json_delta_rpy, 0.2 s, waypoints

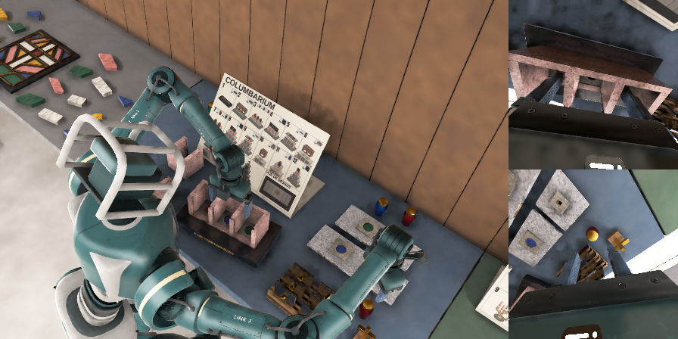R 489 -441 163, 0 0 -100, -26 -97 0, 51. L 342 9 103, 0 0 -100, 43 -90 0, 106. Base. Camera -144 -752 1308, 39 53 -75, 83 -56 4

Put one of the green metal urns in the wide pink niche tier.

{"right": {"position": {"x": -0.1, "y": 0.0, "z": 0.4}}, "left": {"position": {"x": -0.5, "y": 5.1, "z": 62.2}, "rotation": {"roll": 0.1, "pitch": 0.0, "yaw": -0.3}, "grip": 0.93}, "base": {"forward": 0.3, "left": 0.3, "turn_left": 0.0}}
